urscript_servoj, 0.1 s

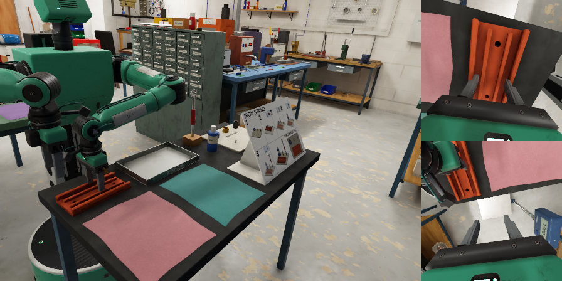R joints 115 52 -111 103 -76 86 139, 577 -298 1029, 0 -1 -100, 100 -2 0, 56. L joints 88 -1 -101 92 87 -80 6, 472 -145 865, 0 1 -100, -100 -4 0, 59. Torso joints 602. Base. Camera 1272 -530 1404, -57 72 -40, 77 64 6
servoj([2.0005, 0.9085, -1.9396, 1.7982, -1.3285, 1.4998, 2.4233]) # right
rq_move(126) # right
servoj([1.5343, -0.0246, -1.7577, 1.5986, 1.5201, -1.3898, 0.1024]) # left
rq_move(118) # left
set_torso([0.602])
set_base([0.000, 0.000, 0.0000])

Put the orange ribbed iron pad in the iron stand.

servoj([1.5148, -0.0326, -1.7717, 1.5828, 1.5004, -1.3756, 0.0989]) # left
set_base([0.000, 0.000, 0.0004])
